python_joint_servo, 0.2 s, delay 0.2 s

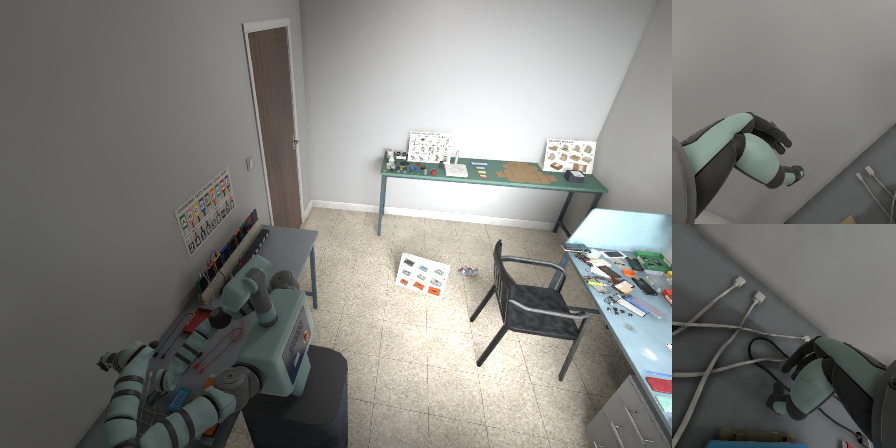R joints 83 -8 -86 46 70 -95 134, 523 129 785, -1 0 -100, 92 -39 -1, 8, tips 14 25 91, 15 54 92, 5 36 62. L joints 97 92 -67 131 83 -81 96, 499 245 1145, 34 -1 -94, -94 0 -34, 28, tips 13 -19 104, 18 -59 105, 4 -60 105. Torso joints 236. Base. Camera -373 709 2147, 19 -81 -55, -97 -23 -1
right.servo_j([1.450, -0.142, -1.494, 0.802, 1.215, -1.651, 2.332])
right.gripper.move(0.008)
right.move_thumb(0.014, 0.025, 0.091)
right.move_index(0.015, 0.054, 0.092)
right.move_middle(0.005, 0.036, 0.062)
left.servo_j([1.693, 1.601, -1.172, 2.292, 1.452, -1.409, 1.676])
left.gripper.move(0.028)
left.move_thumb(0.013, -0.019, 0.104)
left.move_index(0.018, -0.059, 0.105)
left.move_middle(0.004, -0.060, 0.105)
torso.move(0.236)
base.move(0.000, 0.000, 0.000)

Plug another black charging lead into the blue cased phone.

right.servo_j([1.437, -0.158, -1.504, 0.768, 1.194, -1.621, 2.318])
right.gripper.move(0.007)
right.move_thumb(0.014, 0.026, 0.091)
right.move_index(0.015, 0.053, 0.092)
right.move_middle(0.005, 0.036, 0.063)
left.servo_j([1.692, 1.601, -1.172, 2.291, 1.451, -1.408, 1.675])
left.move_thumb(0.013, -0.018, 0.104)
left.move_index(0.018, -0.060, 0.105)
left.move_middle(0.003, -0.060, 0.105)
